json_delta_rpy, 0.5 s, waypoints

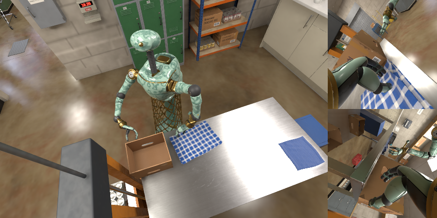R 480 -13 40, 75 57 -33, -54 82 18, 60, tips 12 3 105, 18 75 105, 3 76 105. L 294 309 53, 13 -1 -99, -77 64 -10, 28, tips 13 -19 104, 17 -60 105, 3 -61 105. Camera 722 527 1122, -44 -34 -83, -46 88 -11

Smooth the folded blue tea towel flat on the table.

{"right": {"position": {"x": 0.5, "y": 0.5, "z": -0.1}, "grip": 0.75, "thumb": {"thumb_x": 0.2, "thumb_y": -0.3, "thumb_z": -0.1}, "index": {"index_x": 0.0, "index_y": 0.2, "index_z": 0.0}, "middle": {"middle_x": 0.0, "middle_y": 0.3, "middle_z": 0.0}}, "left": {"position": {"x": -6.0, "y": 22.2, "z": 3.8}, "rotation": {"roll": 1.4, "pitch": 1.0, "yaw": 1.2}, "grip": 0.46, "thumb": {"thumb_x": 0.1, "thumb_y": 5.0, "thumb_z": 0.4}, "index": {"index_x": 0.0, "index_y": -4.2, "index_z": -0.1}, "middle": {"middle_x": 0.0, "middle_y": -3.4, "middle_z": 0.0}}}
